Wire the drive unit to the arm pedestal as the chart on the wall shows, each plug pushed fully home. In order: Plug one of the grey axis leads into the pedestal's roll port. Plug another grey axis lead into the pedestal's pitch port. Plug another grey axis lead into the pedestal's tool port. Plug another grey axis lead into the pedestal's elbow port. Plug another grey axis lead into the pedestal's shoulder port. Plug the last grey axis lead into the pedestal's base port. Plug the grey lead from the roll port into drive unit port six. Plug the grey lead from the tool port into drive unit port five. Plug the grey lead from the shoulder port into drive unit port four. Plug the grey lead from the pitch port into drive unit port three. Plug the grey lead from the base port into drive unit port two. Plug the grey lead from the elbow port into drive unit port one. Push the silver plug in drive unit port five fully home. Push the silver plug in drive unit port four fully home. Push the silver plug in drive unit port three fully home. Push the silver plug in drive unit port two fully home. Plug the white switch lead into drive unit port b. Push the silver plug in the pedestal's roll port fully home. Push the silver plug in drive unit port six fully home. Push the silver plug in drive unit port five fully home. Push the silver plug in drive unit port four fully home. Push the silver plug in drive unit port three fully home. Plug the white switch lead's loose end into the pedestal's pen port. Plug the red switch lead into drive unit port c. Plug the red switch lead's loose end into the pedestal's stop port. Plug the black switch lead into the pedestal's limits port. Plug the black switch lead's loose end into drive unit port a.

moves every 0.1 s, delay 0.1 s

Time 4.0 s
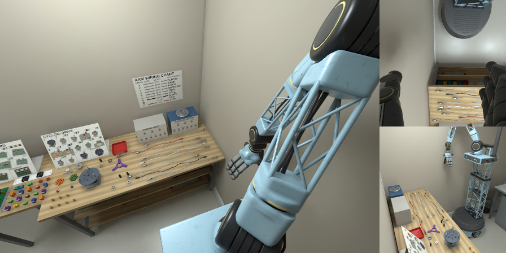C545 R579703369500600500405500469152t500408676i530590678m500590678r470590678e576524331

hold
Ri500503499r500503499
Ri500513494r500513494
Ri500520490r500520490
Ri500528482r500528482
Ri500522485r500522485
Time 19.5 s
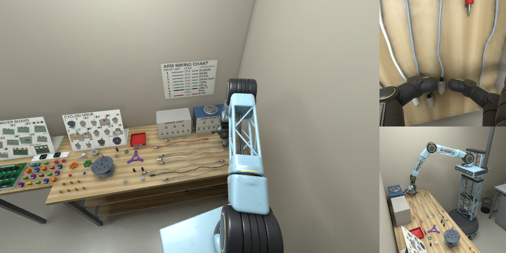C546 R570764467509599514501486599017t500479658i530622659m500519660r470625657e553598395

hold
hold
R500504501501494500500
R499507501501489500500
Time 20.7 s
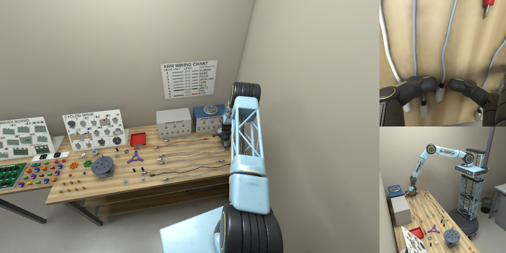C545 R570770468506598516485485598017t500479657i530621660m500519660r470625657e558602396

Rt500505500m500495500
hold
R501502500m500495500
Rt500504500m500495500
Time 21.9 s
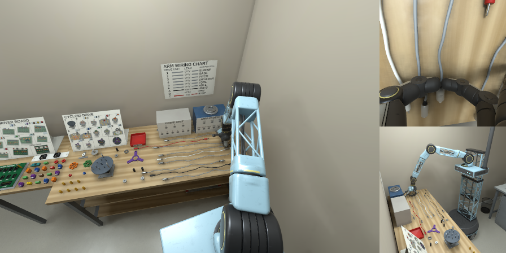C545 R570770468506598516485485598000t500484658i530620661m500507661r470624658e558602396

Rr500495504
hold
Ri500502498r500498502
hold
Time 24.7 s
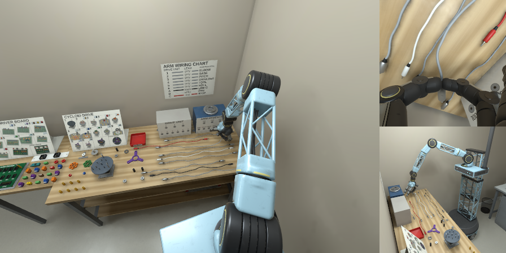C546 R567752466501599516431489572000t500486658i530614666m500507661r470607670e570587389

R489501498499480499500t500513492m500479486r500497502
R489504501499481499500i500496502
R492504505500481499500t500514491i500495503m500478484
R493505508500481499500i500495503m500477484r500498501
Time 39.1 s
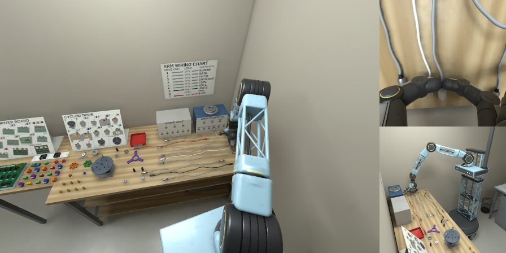C545 R583763461508600505491495600000t500486658i530625657m500508661r470625657e565597393

R493473502
R479472508
R466485514500499500500
R467498518500495500500
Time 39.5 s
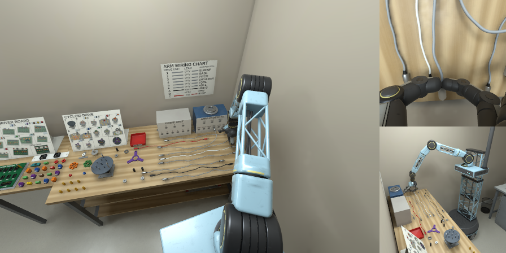C545 R579755463508599506491495599000t500486658i530625657m500508661r470625657e563591392

R479504519501491499500
R492505514502486500500
R496504510502482500500i500503497r500502499
R497502509503480500500i500507493r500508493
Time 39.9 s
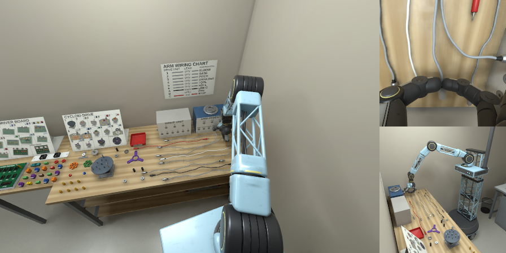C545 R570756469508599508480494598000t500486658i530623659m500508661r470621660e558594394

R496501509503480500500i500505494r500514487
R495501510502479500500i500504496r500515487
R496501511502478500500i500503497r500515488
R496501512502478500500r500515488
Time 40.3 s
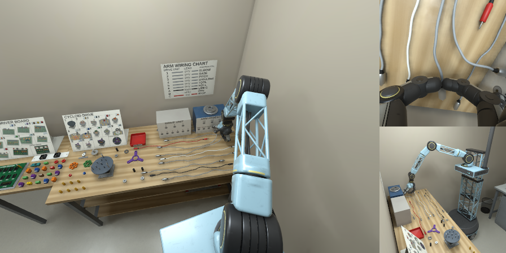C545 R570757471505599513456491589000t500486658i530627654m500508661r470610668e563594393

R496501512503478500500
R495501512503479500500
R496501512502479500500
R496501512502479500500
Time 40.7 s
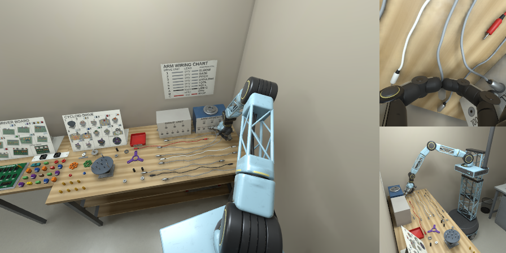C545 R569758473501599517432489573000t500486658i530629653m500508661r470603673e571596392

R493502511502478500500
R491503511502478499500i500498503r500506496
R491504510502478499500r500506496
R496504510502479499500r500506496
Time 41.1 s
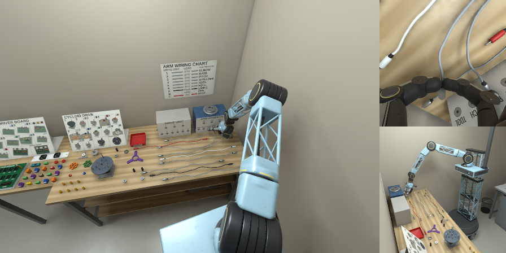C545 R569758476496598520415486551000t500486658i530629653m500508661r470605672e580599390

R500501508502480499500
R500500506502481499500
R500501506502481500500r500506495
R500501506502481500500
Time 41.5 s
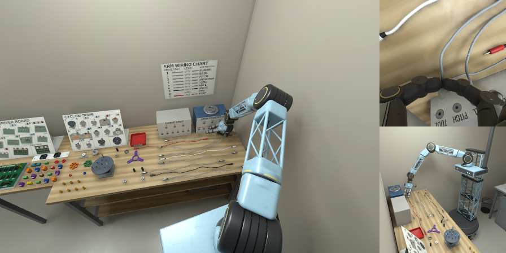C545 R568759479491597521404486524000t500486658i530626655m500508661r470610669e587604388

R501501506502481500500
R498501507503481500500
R498501507502482501500
R498501510502488501500
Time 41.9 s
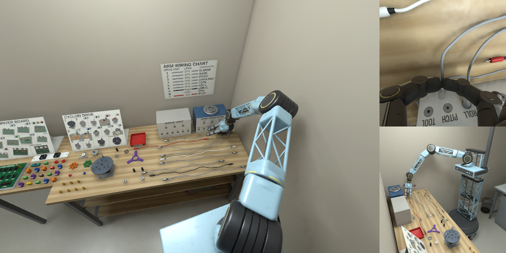C545 R567760482485597520401486494000t500486658i530626655m500508661r470609670e596613385

R499500513501495500500
R498500510
R498499504500500500500
hold
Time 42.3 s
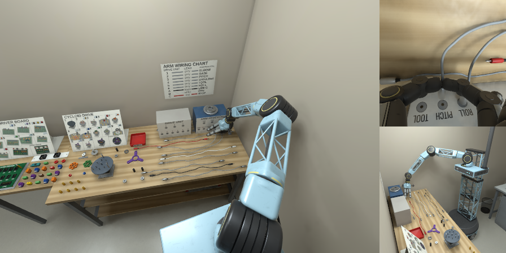C546 R567760486484597520402486486000t500486658i530626655m500508661r470608670e596616386

hold
hold
hold
R499499503500499500500
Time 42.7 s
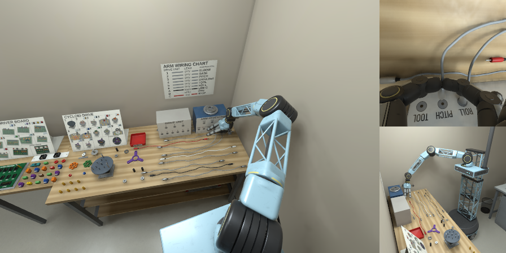C546 R567760486483597520402486486000t500486658i530626655m500508661r470608670e596616386

R498498507500498500500
R497499508
R499500506e501506499
R500500505
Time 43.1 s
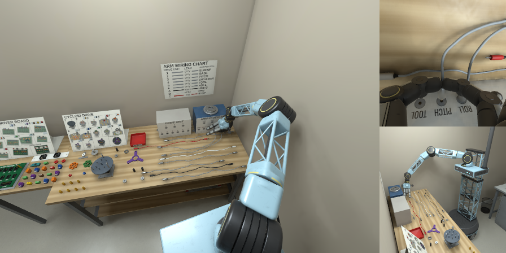C546 R566759488483597519402486484000t500486658i530626655m500508661r470608670e595618386

R500499505
hold
hold
Rr500507495
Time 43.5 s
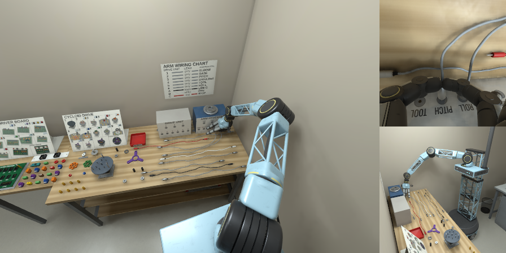C545 R566759490483597519402486484000t500486658i530626655m500508661r470608670e595620387

hold
hold
R499498502501499500500r500506495
R498497504501498500500r500506495
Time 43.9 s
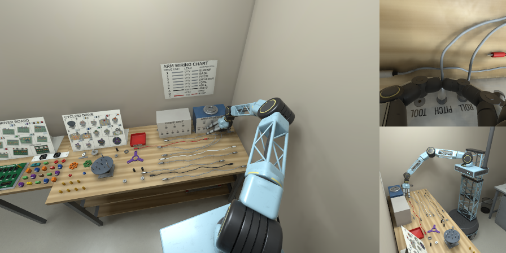C545 R566759490483597519402486484000t500486658i530626655m500508661r470613667e595620387

R498496505501497500500r500506495
R497496506
R497496508501498500500r500506495
R496497509r500506495
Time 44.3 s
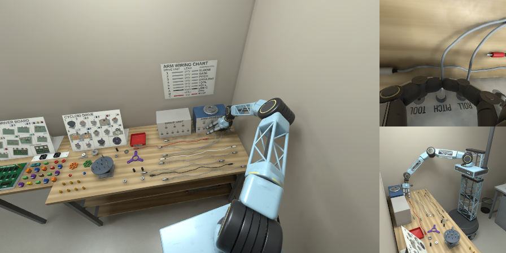C545 R566759491483597520403486481000t500486658i530626655m500508661r470615666e595620387

R496497510r500506495
R497498508r500506495
R498498509r500506495
Rr500506495
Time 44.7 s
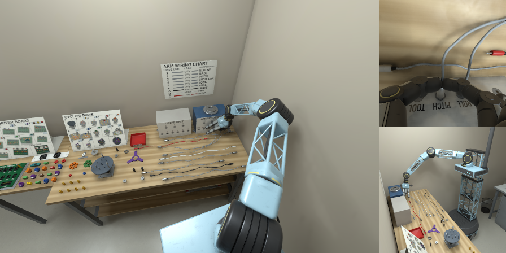C545 R565758492482597519403486481000t500486658i530626655m500508660r470617663e594621387

hold
hold
R499499504t500499500i500498502m500506500r500503497
R500500501t500494500m500510500
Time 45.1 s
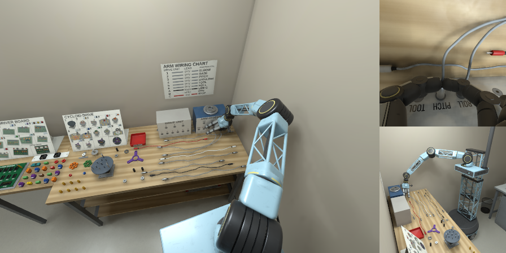C545 R565758492482597519403486481000t500486658i530626655m500509660r470622659e595621387

R500501500500499500500t500491500m500514499r500502498
Rt500490501m500509500r500504496
R500500501t500491501m500503500
Rt500498500
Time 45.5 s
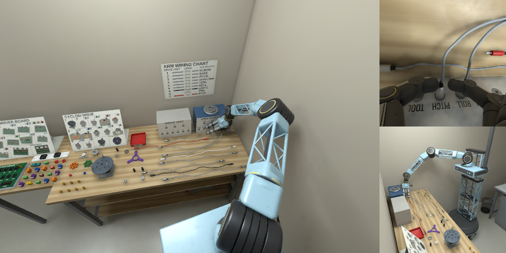C545 R565758491482596520403486480017t500479658i530625657m500520660r470622660e595621387

Rt500501500m500498500
R500499499t500503500
R500495498
R501490496
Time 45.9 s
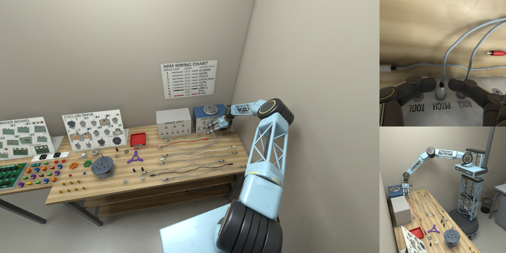C545 R565758491482596520403486480019t500477658i530624657m500519660r470622660e595621387

R502483491
R503478484
R504478478499502499500
R504483475498506499500
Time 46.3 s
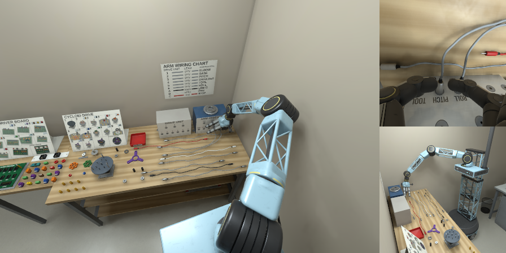C546 R566752488482596520403486480017t500479658i530624657m500519660r470622660e597613385

R502489478496511498500
R502492483494516498500
R501492487494518497500
R502493488494518497500
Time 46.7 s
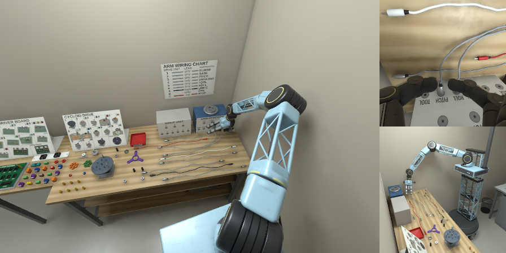C545 R567747479487598518401488495017t500479658i530624657m500519660r470622660e595600383

R502493488493518497500
R502493488493519497500
R502494488493518496500
R503494488494518496500
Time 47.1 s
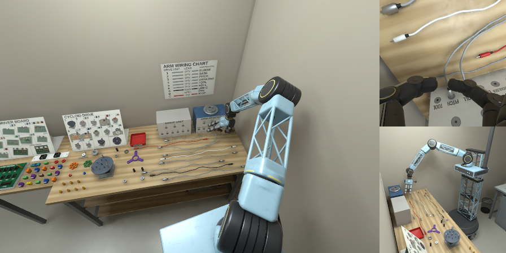C545 R569744474495599512403492522017t500479658i530624657m500519660r470622660e586593385

R505494488494518496500
R507495489494518497500
R507495489493518497500
R507497489493518497500
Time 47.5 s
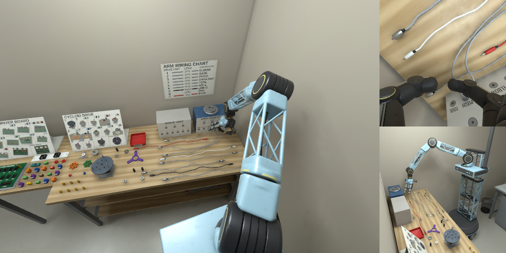C545 R571742469502600503413500549017t500479658i530624657m500519660r470622660e577588387

R508497490494519497500e491500503
R511498491494519496500e493503503
R512498493494518497500e494505504
R512499495493518497500e494508505
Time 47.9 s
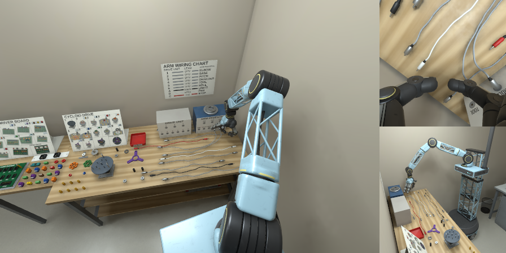C545 R575740465506600495427508568017t500479658i530624657m500519660r470622660e575587387

R513501496493518497500
R514502499494518497500
R515502501494518497500
R513502503494518497500
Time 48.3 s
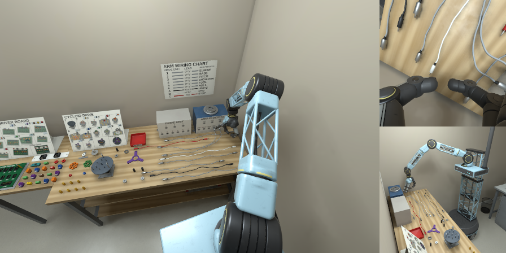C545 R580741463508599485447517583017t500479658i530624657m500519660r470622660e573592390

R513503505494518496500
R513504506494518496500
R515506507494517497500
R516511509495515498500
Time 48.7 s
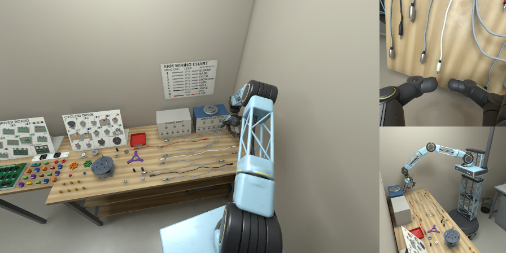C545 R585742465507596475471526592017t500479658i530624657m500519660r470622660e572601393

R513520511497509499500
R508528511
R503527509
R501521507
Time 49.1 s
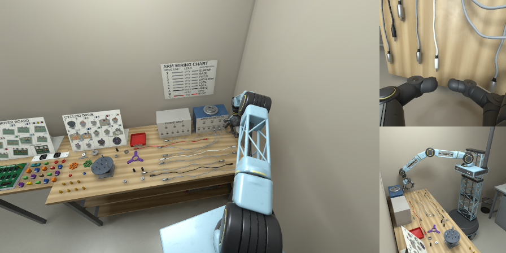C546 R591751469504595469485532594017t500479658i530624657m500519660r470622660e572621396

R500511504
hold
hold
hold
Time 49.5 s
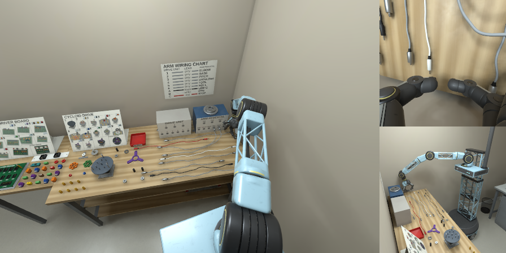C546 R591755470505595469485531594017t500479658i530624657m500519660r470622660e572625396

R500500500
R500504501
R500511504
R500517501
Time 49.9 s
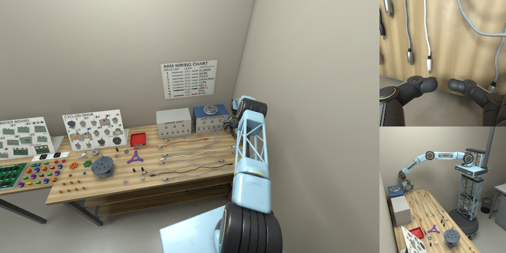C545 R591755471505595469485531594017t500479658i530624657m500519660r470622660e572625396

R501519493
R503513484
R504506476r500503497
R504501472
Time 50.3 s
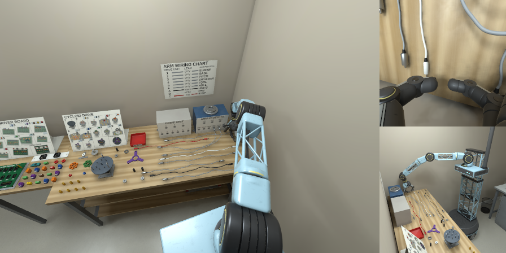C546 R591762468505595469485531594017t500479658i530624657m500519660r470623659e572629396

R504500470r500497502
R505500470
R505500470
R505500470e511481494
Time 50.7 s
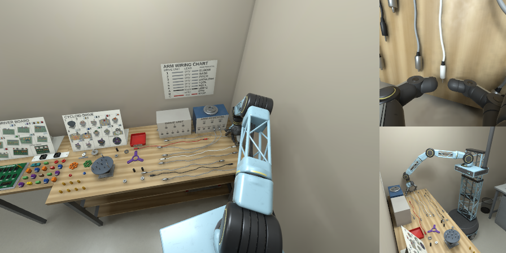C545 R593762456505595471484530594017t500479658i530624657m500519660r470619662e576613394

R505501471r500505495
R505501473r500506494
R503500478498501500500r500503496
R502498486r500503496
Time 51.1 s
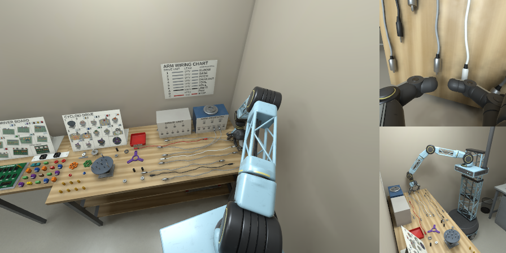C545 R595762444505596471484530594017t500479658i530625657m500519660r470620661e579605391

R501493496r500503496
R500487501r500505494
R499480502r500507493
R499481501r500506495
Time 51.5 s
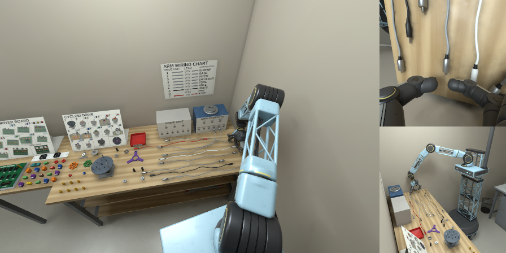C546 R595758442505595470485531594017t500479658i530625657m500519660r470619662e579601390

R500489500
Rr500505496
hold
hold
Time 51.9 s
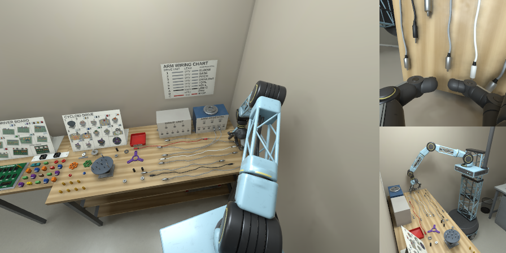C545 R595754442505595469485531594017t500479658i530624657m500519660r470624658e579599390

R496498511504504499500
R492496523508508497500
R488496532512511496500
R485498536514512496500
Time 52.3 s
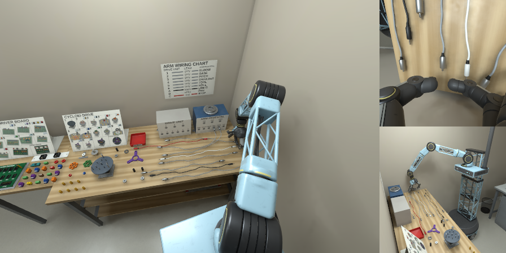C545 R593754449505597476493525597016t500479658i530624657m500519660r470623658e576598390

R485501538515513497500
R486505537515513497500
R489515530514513496500
R491524523513512496500
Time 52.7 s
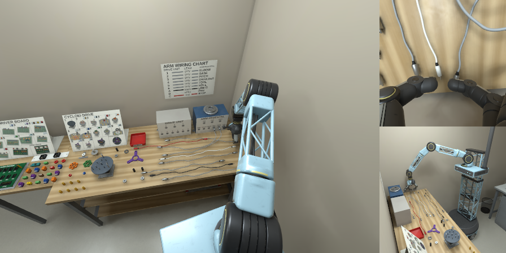C545 R588754462506599492509508599016t500479658i530624657m500519660r470623658e571598392

R494526514510508497500
R496521508506504499500
R499511503
hold
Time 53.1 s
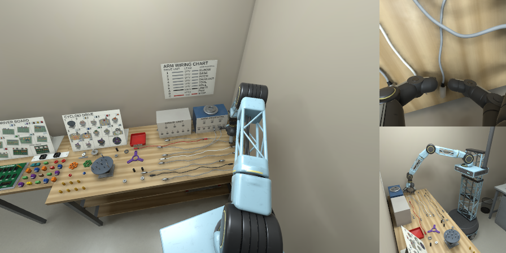C546 R586763469510599504521494598016t500479658i530624657m500519660r470623658e565603395

hold
hold
hold
R500506499
